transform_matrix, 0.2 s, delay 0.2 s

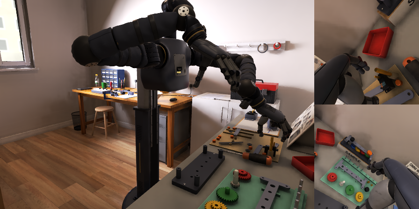R 448 -377 314, 0 0 -100, 100 0 0, 96, tips 15 -12 123, 21 106 124, 4 106 125, -13 107 122, -28 104 102. L 588 -63 85, 4 24 -97, -100 3 -3, 62, tips 15 -8 124, 24 -85 125, 6 -85 126, -10 -40 66, -21 -39 60. Base. Camera 646 -942 388, -57 79 -22, 81 59 0
right matrix: 0.000 1.000 0.000 0.448 1.000 0.000 0.001 -0.377 0.001 0.000 -1.000 0.314; gripper: 0.096; thumb: 0.015 -0.012 0.123; index: 0.021 0.106 0.124; middle: 0.004 0.106 0.125; ring: -0.013 0.107 0.122; little: -0.028 0.104 0.102
left matrix: -0.019 -0.999 0.036 0.588 -0.969 0.028 0.245 -0.063 -0.245 -0.030 -0.969 0.085; gripper: 0.062; thumb: 0.015 -0.008 0.124; index: 0.024 -0.085 0.125; middle: 0.006 -0.085 0.126; ring: -0.010 -0.040 0.066; little: -0.021 -0.039 0.060
base: 0.000 0.000 0.000

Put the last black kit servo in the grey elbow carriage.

right matrix: 0.000 1.000 -0.001 0.448 1.000 0.000 0.001 -0.377 0.001 -0.001 -1.000 0.314
left matrix: -0.023 -0.999 0.039 0.588 -0.969 0.032 0.244 -0.066 -0.245 -0.032 -0.969 0.084; thumb: 0.015 -0.009 0.124
